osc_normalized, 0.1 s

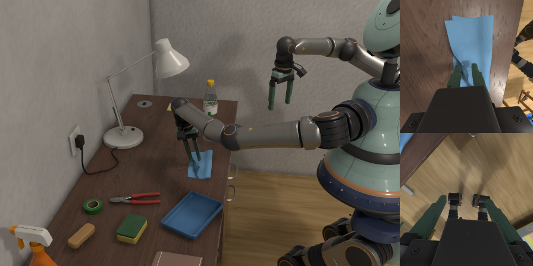R 408 49 229, 0 0 -100, 0 -100 0, 80. L 535 355 33, -17 -17 -97, -64 -73 24, 20. Camera -561 1172 950, 68 -52 -51, -60 -80 1

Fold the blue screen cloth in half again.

[0.000, 0.000, 0.000, 0.000, 0.000, 0.000, -1.00, 0.009, 0.008, 0.044, 0.000, -0.001, 0.028, 0.29]
